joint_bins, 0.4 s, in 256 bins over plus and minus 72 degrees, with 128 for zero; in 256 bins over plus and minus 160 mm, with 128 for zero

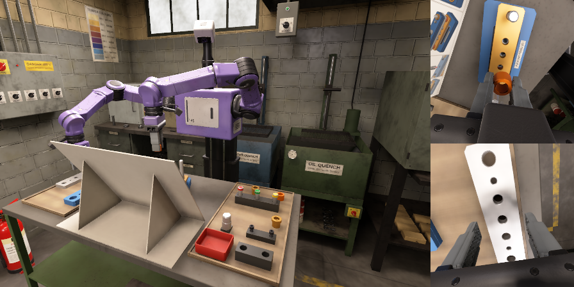R joints 116 48 46 80 88 84 -7, 573 -358 54, -1 0 -100, 6 -100 0, 66. L joints 126 14 63 87 -25 -93 20, 494 16 184, -1 1 -100, -93 -38 1, 27. Torso joints 780. Base. Camera 1122 577 453, -85 -43 -30, -45 89 -1

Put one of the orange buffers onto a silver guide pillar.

128 128 128 128 128 128 128 179 120 107 129 100 133 123 126 0 127 128 128 128
